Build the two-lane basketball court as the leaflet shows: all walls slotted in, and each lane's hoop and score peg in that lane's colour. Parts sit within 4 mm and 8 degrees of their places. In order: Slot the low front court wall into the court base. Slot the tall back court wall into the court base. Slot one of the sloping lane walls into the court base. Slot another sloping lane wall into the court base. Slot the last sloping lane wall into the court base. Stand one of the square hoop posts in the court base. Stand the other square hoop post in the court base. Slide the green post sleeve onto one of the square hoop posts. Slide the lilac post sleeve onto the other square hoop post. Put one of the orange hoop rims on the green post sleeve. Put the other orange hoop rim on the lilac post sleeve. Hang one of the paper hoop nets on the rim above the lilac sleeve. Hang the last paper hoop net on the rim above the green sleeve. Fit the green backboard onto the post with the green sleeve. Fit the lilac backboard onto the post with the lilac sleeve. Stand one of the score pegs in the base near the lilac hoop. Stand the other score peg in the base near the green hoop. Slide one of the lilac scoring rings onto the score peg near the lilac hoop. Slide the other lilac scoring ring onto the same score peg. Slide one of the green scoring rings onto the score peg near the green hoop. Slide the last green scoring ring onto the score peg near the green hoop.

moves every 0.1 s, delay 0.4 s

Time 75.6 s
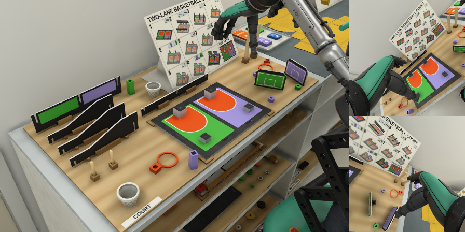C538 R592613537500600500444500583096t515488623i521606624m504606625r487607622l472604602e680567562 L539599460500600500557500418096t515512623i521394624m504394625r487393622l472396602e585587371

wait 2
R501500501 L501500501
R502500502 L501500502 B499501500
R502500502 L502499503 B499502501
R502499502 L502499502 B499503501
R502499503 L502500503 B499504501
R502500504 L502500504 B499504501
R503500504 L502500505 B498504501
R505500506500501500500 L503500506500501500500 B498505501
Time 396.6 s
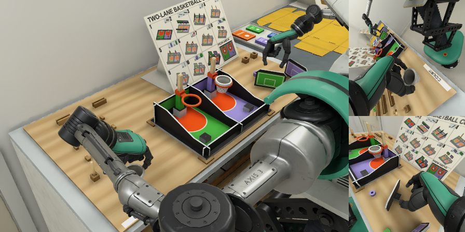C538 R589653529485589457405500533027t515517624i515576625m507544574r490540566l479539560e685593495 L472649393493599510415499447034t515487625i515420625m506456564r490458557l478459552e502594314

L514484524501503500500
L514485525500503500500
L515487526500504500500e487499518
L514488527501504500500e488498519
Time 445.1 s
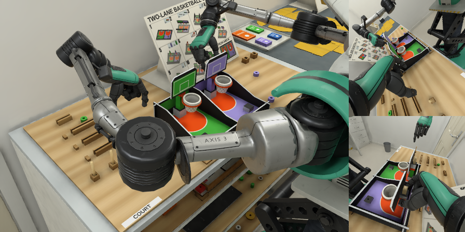C538 R527640500532589467427501432025t515519625i515575626m506544572r490541563l478539556e604608506 L466630427504600495420500440050t515498625i515409625m506456574r490459565l478461560e485593347

Rr500499501
R501500500r500499501l501500501
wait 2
R500500499
hold
R499497501
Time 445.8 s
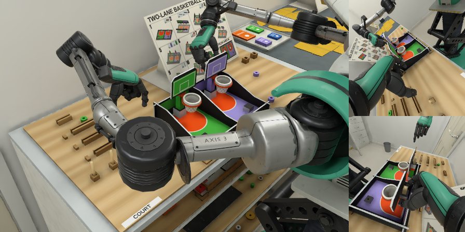C538 R527640500532589467427500432025t515519625i515575626m506543574r490540566l479539559e604608506 L466630427504600495420500440050t515498625i515409625m506456574r490459565l478461560e485593347

R497492503
R495486505
R494481507
R493479508
R493478508
R493478508
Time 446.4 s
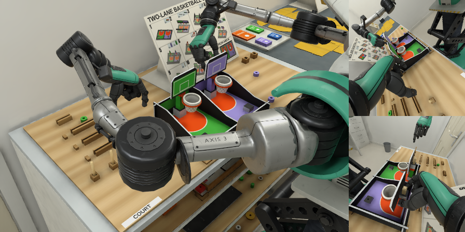C538 R526637502532589467427500432025t515519625i515575626m506543574r490540566l479539559e602606505 L466630427504600495420500440050t515498625i515409625m506456574r490459565l478461560e485593347

R493478508
R498480510500501501500
R507483514502501502500
R519489519503501502500
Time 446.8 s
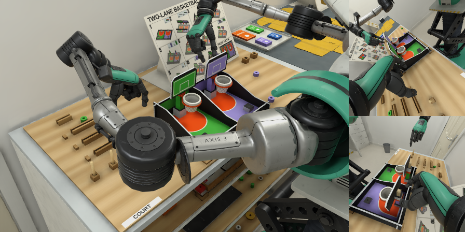C538 R523628505531589467427500432025t515519625i515575626m506543574r490540566l479539559e595599502 L466630427504600495420500440050t515498625i515409625m506456574r490459565l478461560e485593347

R530498522504502503500e536504522
R537505523504502504500e546509524
R539507522504502504500e547510520
R538506521504502504500
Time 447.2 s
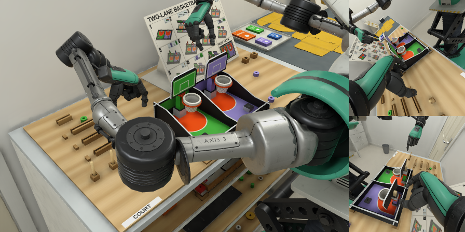C538 R525621511529590468426500433025t515519625i515575626m506543574r490540566l479539559e595595502 L466630427504600495420500440050t515498625i515409625m506456574r490459565l478461560e485593347

R538506521504502503500
R538507521504502503500
R537509520504502504500
R534512519504502504500
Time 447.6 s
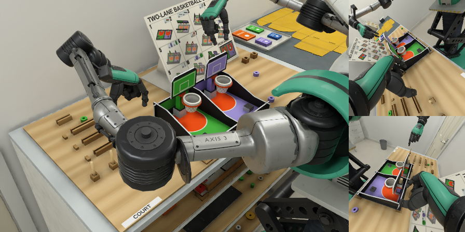C538 R541624521523594474424500435025t515519625i515575626m506543574r490540566l479539559e615599511 L466630427504600495420500440050t515498625i515409625m506456574r490459565l478461560e485593347

R531517516505502503500
R526521513505502503500
R522524510504502503500e529505498
R519526508503502503500
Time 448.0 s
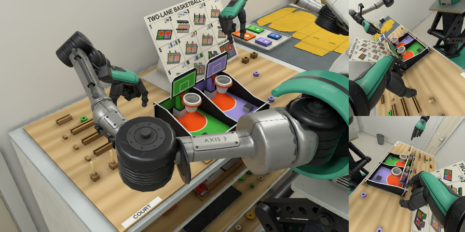C538 R554627529517596478422500437025t515519625i515575626m506543574r490540566l479539559e631602514 L466630427504600495420500440050t515498625i515409625m506456574r490459565l478461560e485593347

R518528508504502503500
R517528508504502503500
R517527507504502503500
R517527506504502503500
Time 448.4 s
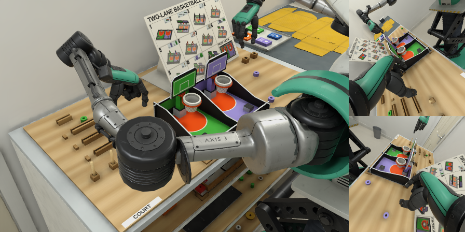C538 R565637535512598484420500440025t515519625i515575626m506543574r490540566l479539559e644605513 L466630427504600495420500440050t515498625i515409625m506456574r490459565l478461560e485593347

R517526507504502502500
R515523506503501502500
R511518505503501502500
R507511503
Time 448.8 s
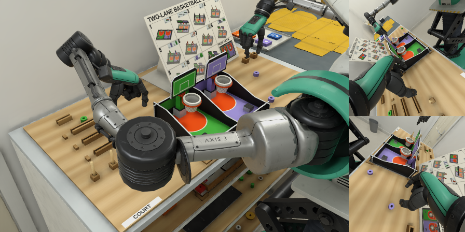C538 R572649538507599490418500442025t515519625i515575626m506543574r490540566l479539559e653608511 L466630427504600495420500440050t515498625i515409625m506456574r490459565l478461560e485593347

hold
hold
hold
hold
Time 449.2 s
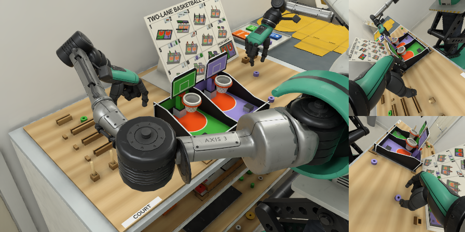C538 R578658541504600495417500444025t515519625i515575626m506543574r490540566l479539559e658609509 L466630427504600495420500440050t515498625i515409625m506456574r490459565l478461560e485593347

hold
L496504497500501500500t500496500i500506500
L491509493500504500500t500490500i500511500
L487515489500506500500t500490500i500512500
L484519487500508500500t500490500i500512500
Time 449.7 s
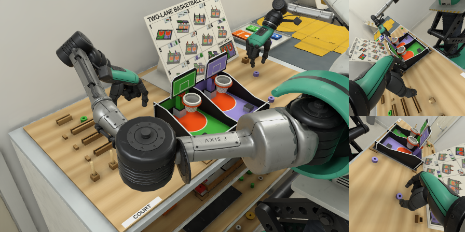C538 R578659541504600495417500444025t515519625i515575626m506543574r490540566l479539559e659609509 L466630427504600495420500440050t515498625i515409625m506456574r490459565l478461560e485593347

L482521487499508500500t500491500i500512500
L482521487499508500500t500491500i500511500
L483521487500508500500t500491500i500505500
L484520487500508501500
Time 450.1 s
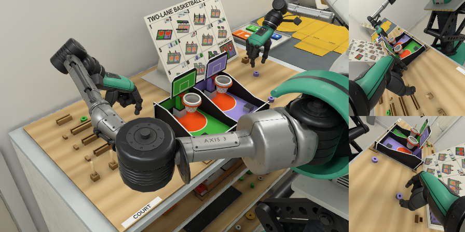C538 R578658541504600495417500444025t515519625i515575626m506543574r490540566l479539559e659609509 L461636423504600495415500447033t515488625i515422625m506456574r490459565l478461560e484595349

L489519490500505501500t500497499i500506499m500500499l500499499
L493516494500502500500t500498500i500502500m500500501l500499500
L497511497t500498500m500500501
L499506498t500493499i500504499m500500499r500500499l501500499
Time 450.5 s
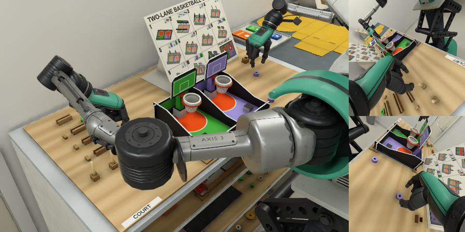C538 R578658541504600495417500444025t515519625i515575626m506543574r490540566l479539559e659609509 L453646416503600494409500458018t515477625i515431625m506457574r490459565l478461560e484598352

L500503499t500499500i500501500m500499500r500501501l501500500
Lt500499500i500499500m500499500
Lm500500501
hold
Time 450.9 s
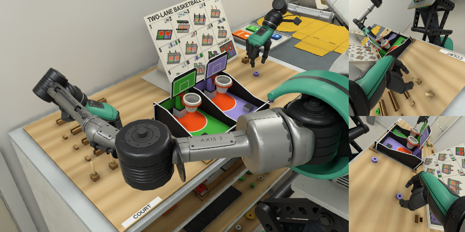C538 R578658541504600495417500444025t515519625i515575626m506543574r490540566l479539559e659609509 L452650415503600494409500459013t515474624i515434625m506457574r490459565l478461559e484600353

hold
hold
hold
L500502500
L500505500
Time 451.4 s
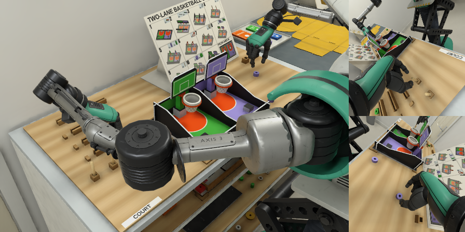C538 R578658541504600495417500444025t515519625i515575626m506543574r490540566l479539559e659609509 L452650415503600494409500459013t515473624i515434625m506456575r490460566l479461559e484600353

L501508500
L501510500
L500510500500501500500
L500510500
L500509500499500500500
L500506500
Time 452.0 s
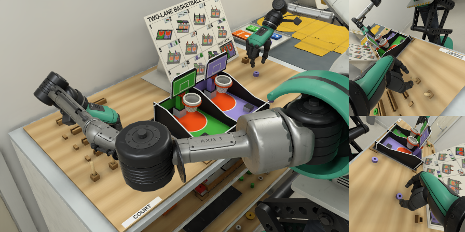C538 R578658541504600495417500444025t515519625i515575626m506543574r490540566l479539559e659609509 L452654415503600494409500459013t515473624i515434625m506456575r490460566l479461559e484601353

hold
hold
hold
hold
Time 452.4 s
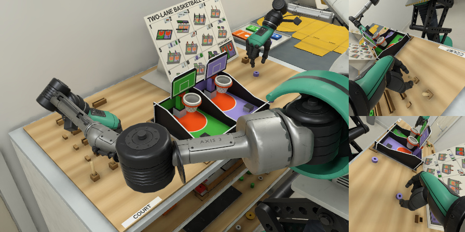C538 R578659541504600495417500444025t515519625i515575626m506543574r490540566l479539559e659609509 L452658415503600493409500459013t515473624i515434625m506456575r490460566l479461559e484602354

L500500500
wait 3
Lt500494500i500504500
hold
Li500504500
Lt500495500i500505500
Lt500496500
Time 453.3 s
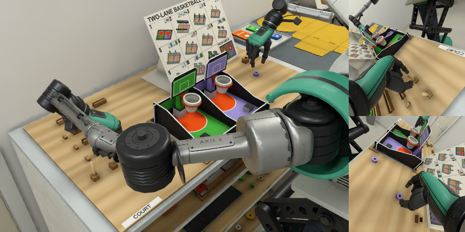C538 R578658541504600495417500444025t515519625i515575626m506543574r490540566l479539559e659609509 L452658415503600493409500459011t515472624i515434625m506456574r490460566l479461559e484602354

Lt500496500i501505500
Lt500495500i501505500
Li501505500
Lt500499499i500501499
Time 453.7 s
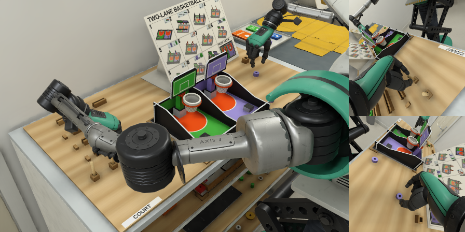C538 R578658541504600495417500444025t515519625i515575626m506543574r490540566l479539559e659609509 L452658415503600493409500459002t515465624i516440625m506456574r490460566l479461559e484602354

Lt500495498i500505498m500500499r500499498l500500499
Lt501492497i501508497m500500497r500500497l500500497
Li501507498
Li501507498m500500497r500500497
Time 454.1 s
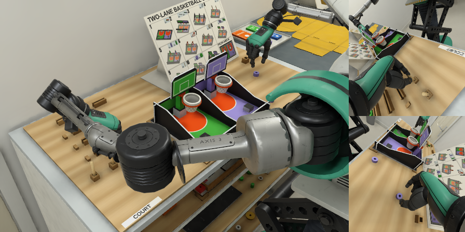C538 R578658541504600495417500444025t515519625i515575626m506543574r490540566l479539559e659609509 L452658415503600493409500459000t515463625i516443626m506456574r490460566l479461559e484602354

Lm500500497r500500497l501500498
Lm500500497l501499498
Lm500500497r500500497l500499498
Lm500500497l500500498
L500499499m500500497r500499497l500500498e500496499
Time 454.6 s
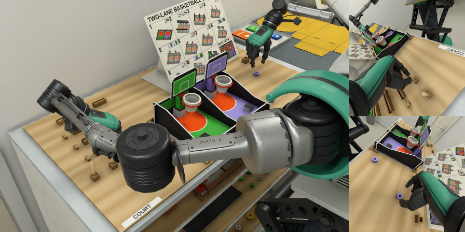C538 R578658541504600495417500444025t515519625i515575626m506543574r490540566l479539559e659609509 L452658415503600493409500459000t515462624i516444625m506456570r490460562l479460556e484602354

L500497499
L500494500m500500497l500499498
L500492500
L500492500m500499498r500499499l500499499
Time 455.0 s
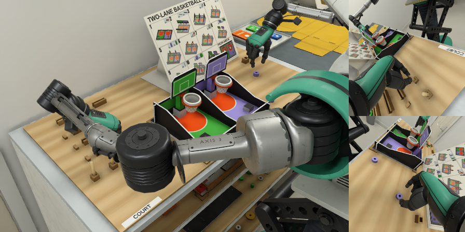C538 R578659541504600495417500444025t515519625i515575626m506543574r490540566l479539559e659609509 L452657415503600493409500459000t515462624i516444625m507456566r490460559l479460553e484602354

L500492500
L500491500
L500489500r500499499
L501488500
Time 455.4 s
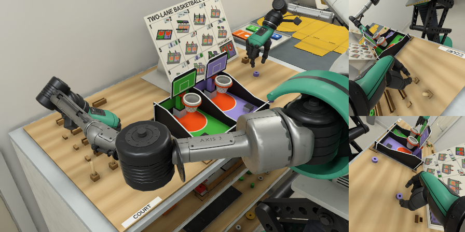C538 R578658541504600495417500444025t515519625i515575626m506543574r490540566l479539559e659609509 L452655415503600493409500459000t515462624i516444625m507455564r490459557l478459551e484600354

L501487500
L500487500
L500490500
L500494500
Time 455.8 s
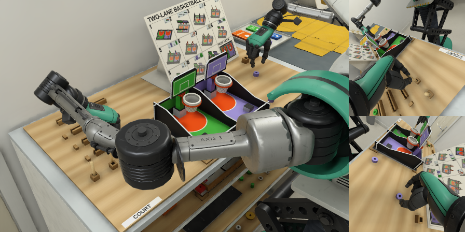C538 R578658541504600495417500444025t515519625i515575626m506543574r490540566l479539559e659609509 L452651415503600493409500459000t515462624i516444625m507455564r490458557l478459551e484599353

hold
hold
hold
L510499501
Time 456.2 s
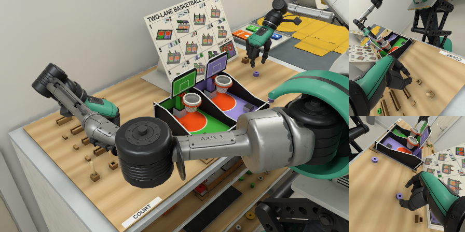C538 R578658541504600495417500444025t515519625i515575626m506543574r490540566l479539559e659609509 L452646415503600493409500459000t515462624i516444625m507455564r490458557l478459551e484598353

L521498502501501499500
L532497502501501498500
L539497502501501498500
L543497503501501498500
L544497503501501497500e505496481
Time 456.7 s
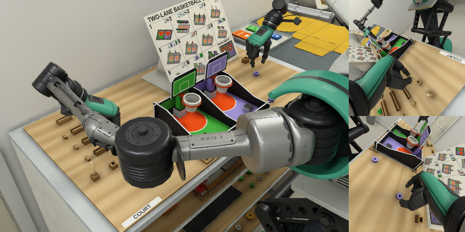C538 R578659541504600495417500444025t515519625i515575626m506543574r490540566l479539559e658609509 L454646416503600493409500460000t515462624i516444625m507455564r490458557l478459551e484598350

L543497503501500497500
L542496504502500497500
L542497506502501497500
L542497509501501497500
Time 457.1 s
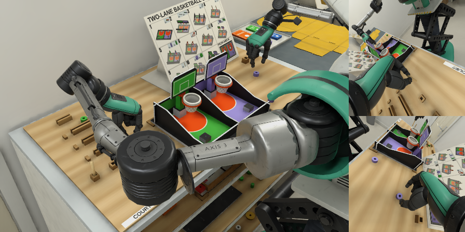C538 R578659541504600495417500444025t515519625i515575626m506543574r490540566l479539559e658609509 L474645417505600494408503462000t515462624i516444625m507455564r490458557l478459551e486598342

L542498514
L541499519501501498500
L539499524
L537499529e493500523
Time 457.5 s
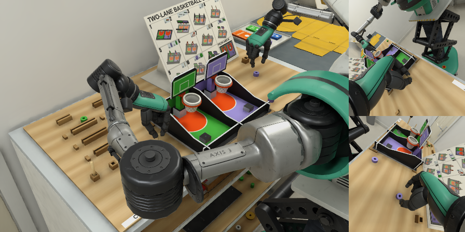C538 R578658541504600495417500444025t515519625i515575626m506543574r490540566l479539559e659609509 L492644420509600496408507463000t515462624i516444625m507455564r490458557l478459551e488598337

L535500532e492499528
Re501497500 L534500532
L534500532500501500500
L534498533
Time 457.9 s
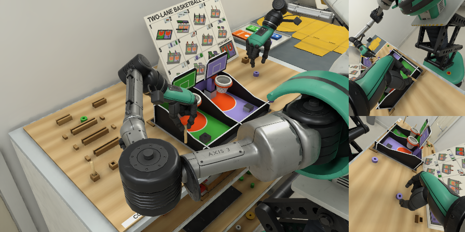C538 R578658541504600495417500444025t515519625i515575626m506543574r490540566l479539559e659609509 L507643428510599496407508464000t515462624i516444625m507455564r490458557l478459551e486598344

L534500532
L534499532
L534499533501500500500
L534500533e505499540
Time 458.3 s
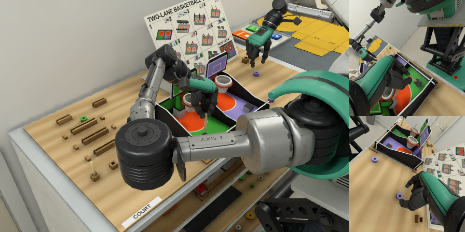C538 R578658541504600495417500444025t515519625i515575626m506543574r490540566l479539559e659609509 L521643442510599496407508465000t515462624i516444625m507455564r490458557l478459551e483599359

L534500533501501500500e507498540
L533500533e510498540
L533501533e512500540
L533501532e514499539
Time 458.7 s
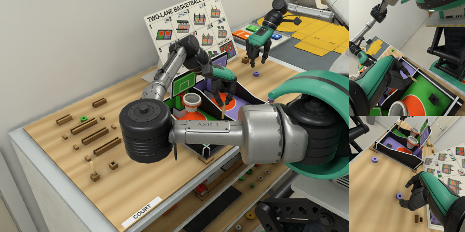C538 R578658541504600495417500444025t515519625i515575626m506543574r490540566l479539559e659608509 L538643458510599496407508465000t515462624i516444625m507455564r490458557l478459551e484599376

L528505528e515502533
L521508523501500500500e514503526
L513511515
L506513508
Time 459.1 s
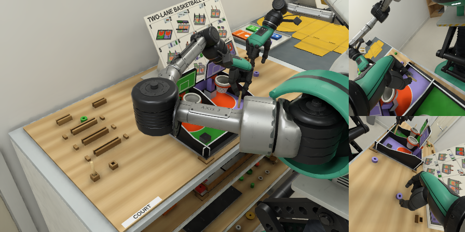C538 R578659541504600495417500444025t515519625i515575626m506543574r490540566l479539559e659609509 L551644471510599496406508466000t515462624i516444625m507455564r490458557l478459551e489599393

L502509505
L501507503
hold
hold
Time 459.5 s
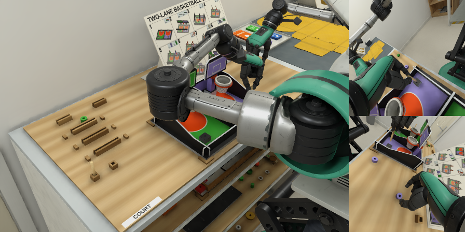C538 R578659541504600495417500444025t515519625i515575626m506543574r490540566l479539559e659609509 L559648479510599496406508466000t515462624i516444625m507455564r490458557l478459551e494601401

hold
hold
hold
L499501500
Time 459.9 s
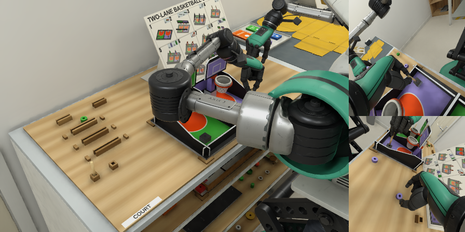C538 R578658541504600495417500444025t515519625i515575626m506543574r490540566l479539559e659609509 L559650481510599496406508466000t515462624i516444625m507455564r490458557l478459551e494602402

hold
L499502500499500501500
hold
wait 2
L500500499
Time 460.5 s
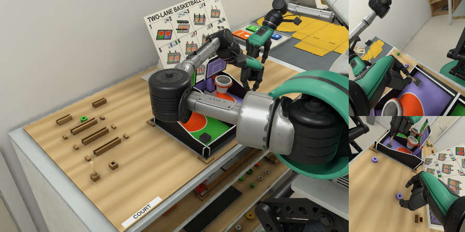C538 R578659541504600495417500444025t515519625i515575626m506543574r490540566l479539559e659609509 L559650481510599496406508466000t515462624i516444625m507455564r490458557l478459551e494602402

hold
hold
L500500500
hold
hold
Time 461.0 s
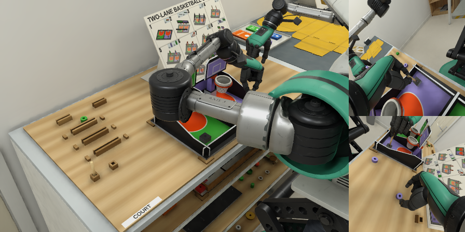C538 R578659541504600495417500444025t515519625i515575626m506543574r490540566l479539559e659609509 L559651480509599495406507466000t515462624i516444625m507455564r490458557l478459551e494602402

hold
L500500500
L500501500
L500502500
L500503499
L500503499
L500502500
L500502500
hold
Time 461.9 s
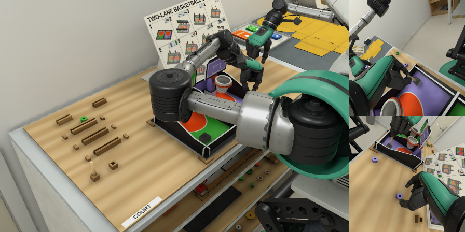C538 R578659541504600495417500444025t515519625i515575626m506543574r490540566l479539559e659609509 L559652481509599495406507466000t515462624i516444625m507455564r490458557l478459551e494602402

L500501500
hold
hold
hold
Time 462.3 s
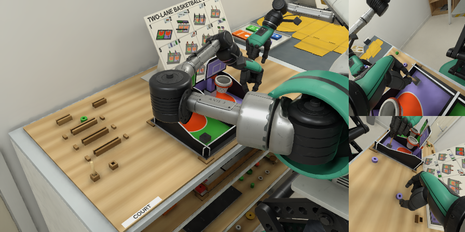C538 R578659541504600495417500444025t515519625i515575626m506543574r490540566l479539559e659609509 L559653480509599495406507466000t515462624i516444625m507455564r490458557l478459551e494603402

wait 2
L500501500
hold
L500502499
L500503499
L500503500
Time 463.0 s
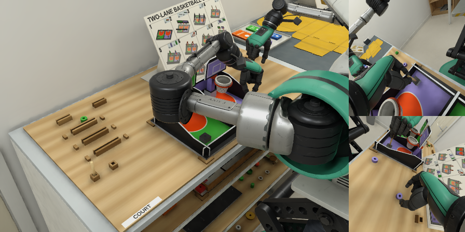C538 R578658541504600495417500444025t515519625i515575626m506543574r490540566l479539559e659609509 L559653481509599495406507466000t515462624i516444625m507455564r490458557l478459551e494603402

L500503500
L500503500
L500503499
L500502500
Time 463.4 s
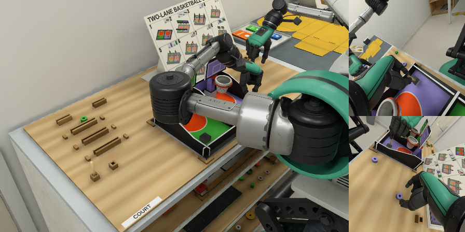C538 R578658541504600495417500444025t515519625i515575626m506543574r490540566l479539559e659609509 L559654480509599495406507466000t515462624i516444625m507455564r490458557l478459551e494604402

hold
Lt500494498i501508497
hold
hold
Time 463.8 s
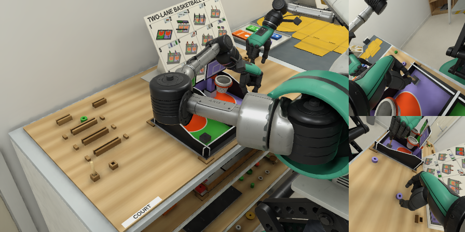C538 R578658541504600495417500444025t515519625i515575626m506543574r490540566l479539559e659609509 L559655481509599496406507466000t515462624i516444625m507455564r490458557l478459551e494604402

L500501499
hold
hold
L500501500t500495498i501505498
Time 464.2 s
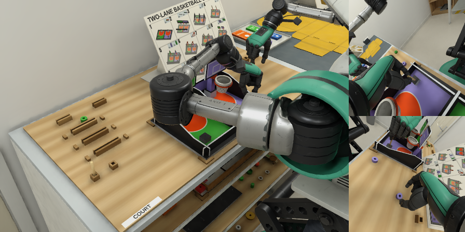C538 R578659541504600495417500444025t515519625i515575626m506543574r490540566l479539559e659609509 L559655481509599496406507466000t515463624i516445625m507455564r490458557l478459551e494604402

Lt500498500i500502500
Lt500501500i500499500
Lt500501500i500499500
Lt500502500i500498500
Lt500503500i499498500
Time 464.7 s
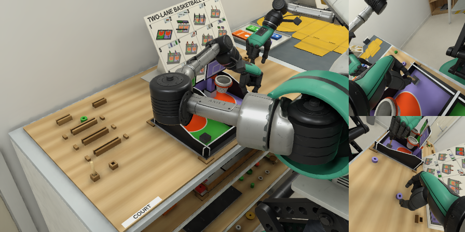C538 R578658541504600495417500444025t515519625i515575626m506543574r490540566l479539559e659609509 L559656480509599496406507466000t515463624i516444625m507455564r490458557l478459551e494604402

Lt500506500i499494500m500500502r500501501l500501501
Lt500507500i499493500m500502504r500501504l500501504
Lt500506500i499493500m500501503l500501503
Lm500502505r500501507l501502504
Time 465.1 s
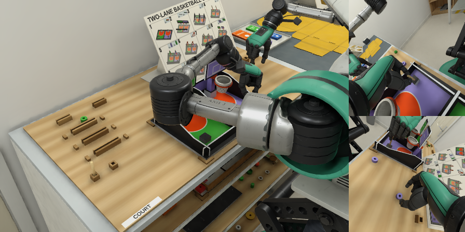C538 R578659541504600495417500444025t515519625i515575626m506543574r490540566l479539559e659609509 L559656480509599495406507466002t515466624i516442625m507455564r490458557l478459551e494605402

Lm500502504l501502503
Lm500502504r500501504l501501503
Lm500500502r500500502
L500499500m500499502l500500502
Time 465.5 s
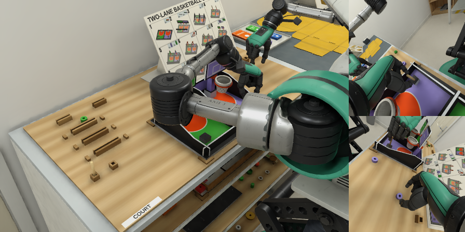C538 R578658541504600495417500444025t515519625i515575626m506543574r490540566l479539559e659609509 L559656480509599495406507466011t515472624i515434625m507457569r490460563l479461556e494605402

hold
Lm499499502
L500499499
hold
L500499500m500499501
hold
L501496500
